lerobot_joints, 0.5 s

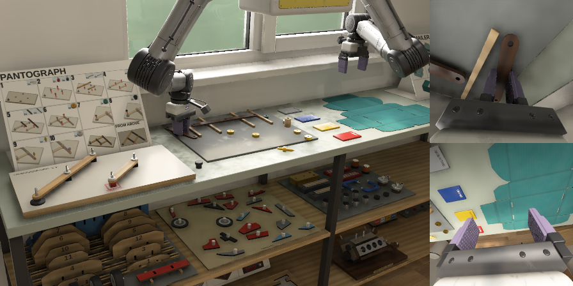R joints -36 17 35 133 34 -106 -12, 165 -447 189, 0 0 -100, 0 -100 0, 94. L joints -11 40 -37 111 24 -76 62, 244 262 23, 1 0 -100, -33 94 -1, 21. Torso joints 500. Base. Camera -1130 929 600, 80 -47 -38, -50 -87 2
{"right_j1.pos": -35.5, "right_j2.pos": 17.3, "right_j3.pos": 35.0, "right_j4.pos": 132.6, "right_j5.pos": 33.6, "right_j6.pos": -106.3, "right_j7.pos": -12.3, "right_grip.pos": 100, "left_j1.pos": -11.1, "left_j2.pos": 40.4, "left_j3.pos": -37.0, "left_j4.pos": 110.7, "left_j5.pos": 23.7, "left_j6.pos": -75.9, "left_j7.pos": 62.2, "left_grip.pos": 22, "t1.pos": 500.0, "forward.pos": 0.0, "left.pos": 0.0, "turn_left.pos": 0.0}

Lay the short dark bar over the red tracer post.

{"right_j1.pos": -35.6, "right_j2.pos": 17.2, "right_j3.pos": 34.9, "right_j4.pos": 132.6, "right_j5.pos": 33.5, "right_j6.pos": -106.2, "right_j7.pos": -12.3, "right_grip.pos": 100, "left_j1.pos": -17.1, "left_j2.pos": 38.6, "left_j3.pos": -28.5, "left_j4.pos": 114.5, "left_j5.pos": 22.6, "left_j6.pos": -79.0, "left_j7.pos": 52.0, "left_grip.pos": 0, "t1.pos": 500.9, "forward.pos": 0.0, "left.pos": 0.0, "turn_left.pos": 0.0}
